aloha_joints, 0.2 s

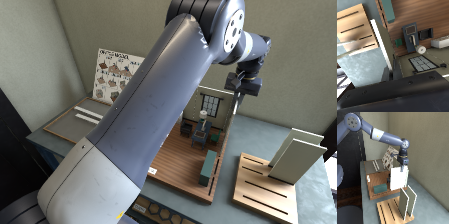R joints 19 62 43 0 74 163, 653 -199 242, 0 1 -100, 3 100 1, 5. Torso joints 595. Base. Camera 62 -156 660, 71 28 -65, 37 -93 1
[0.327, 1.089, 0.757, 0.007, 1.296, 2.846, 0.05, 0.595, 0.000, 0.000, 0.000]

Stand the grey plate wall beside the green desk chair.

[0.326, 1.095, 0.755, 0.007, 1.292, 2.847, 0.00, 0.595, 0.000, 0.000, 0.000]
